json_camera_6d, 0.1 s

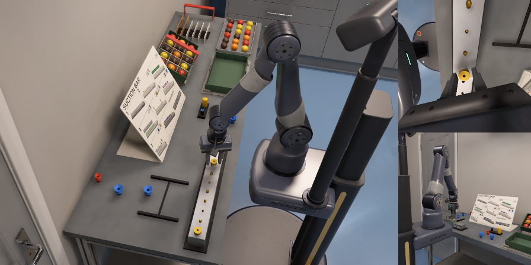R 55 107 1496, -5 71 71, -99 8 -14, 35. Base. Camera 1213, 5 -71 -71
{"arm": {"position": [0.055, 0.107, 1.496], "rotation": [0.156, 0.703, -0.694, -0.987, 0.077, -0.145], "gripper": 0.035}, "base": [0.000, 0.000, 0.000]}

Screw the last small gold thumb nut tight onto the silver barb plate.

{"arm": {"position": [0.056, 0.107, 1.496], "rotation": [0.148, 0.704, -0.695, -0.988, 0.071, -0.139], "gripper": 0.015}, "base": [0.000, 0.000, 0.000]}
